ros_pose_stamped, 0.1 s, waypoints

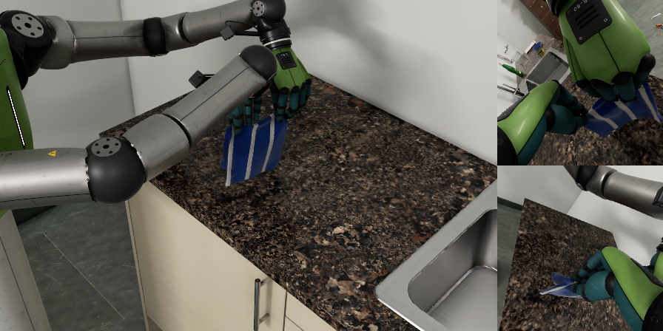R 479 263 1084, 0 1 -100, -42 91 0, 0, tips 15 35 126, 21 50 125, 4 49 126, -13 47 122, -28 49 109. L 564 327 1081, 0 -1 -100, -60 80 -1, 0, tips 15 -39 125, 21 -52 126, 4 -48 125, -12 -47 122, -28 -49 110. Camera 697 -710 1779, -15 76 -63, 98 20 1
right_pose: {position: {x: 0.4790, y: 0.2633, z: 1.0836}, orientation: {x: -0.214, y: 0.977, z: 0.003, w: 0.003}}
right_gripper: {position: 0.0000}
right_thumb: {thumb_x: 0.0151, thumb_y: 0.0350, thumb_z: 0.1255}
right_index: {index_x: 0.0209, index_y: 0.0499, index_z: 0.1255}
right_middle: {middle_x: 0.0037, middle_y: 0.0492, middle_z: 0.1264}
right_ring: {ring_x: -0.0128, ring_y: 0.0471, ring_z: 0.1221}
right_little: {little_x: -0.0276, little_y: 0.0489, little_z: 0.1093}
left_pose: {position: {x: 0.5636, y: 0.3273, z: 1.0814}, orientation: {x: 0.314, y: -0.950, z: 0.006, w: 0.000}}
left_gripper: {position: 0.0000}
left_thumb: {thumb_x: 0.0153, thumb_y: -0.0391, thumb_z: 0.1249}
left_index: {index_x: 0.0211, index_y: -0.0519, index_z: 0.1260}
left_middle: {middle_x: 0.0042, middle_y: -0.0477, middle_z: 0.1250}
left_ring: {ring_x: -0.0121, ring_y: -0.0470, ring_z: 0.1219}
left_little: {little_x: -0.0280, little_y: -0.0493, little_z: 0.1097}

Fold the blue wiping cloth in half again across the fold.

right_pose: {position: {x: 0.4875, y: 0.2449, z: 1.0714}, orientation: {x: -0.185, y: 0.983, z: 0.004, w: 0.000}}
right_thumb: {thumb_x: 0.0169, thumb_y: 0.0550, thumb_z: 0.1185}
right_index: {index_x: 0.0196, index_y: 0.0385, index_z: 0.1211}
right_middle: {middle_x: 0.0049, middle_y: 0.0429, middle_z: 0.1226}
right_ring: {ring_x: -0.0128, ring_y: 0.0469, ring_z: 0.1220}
right_little: {little_x: -0.0275, little_y: 0.0484, little_z: 0.1092}
left_pose: {position: {x: 0.5724, y: 0.3091, z: 1.0690}, orientation: {x: 0.313, y: -0.950, z: 0.005, w: 0.001}}
left_gripper: {position: 0.0001}
left_thumb: {thumb_x: 0.0172, thumb_y: -0.0574, thumb_z: 0.1177}
left_index: {index_x: 0.0196, index_y: -0.0388, index_z: 0.1211}
left_middle: {middle_x: 0.0045, middle_y: -0.0446, middle_z: 0.1235}
left_ring: {ring_x: -0.0121, ring_y: -0.0475, ring_z: 0.1218}
left_little: {little_x: -0.0279, little_y: -0.0502, little_z: 0.1096}
